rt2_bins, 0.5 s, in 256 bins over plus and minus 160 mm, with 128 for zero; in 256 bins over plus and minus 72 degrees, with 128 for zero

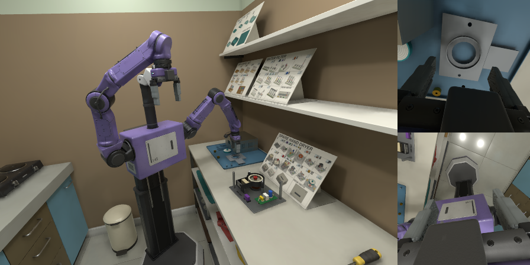R 351 -74 598, 0 0 -100, 0 -100 0, 94. L 176 637 88, 0 0 -100, 86 -51 0, 90. Base. Camera 975 -497 682, -70 65 -30, 70 71 -8

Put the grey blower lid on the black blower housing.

0 128 128 128 128 128 128 0 128 128 90 128 128 128 10 128 128 128
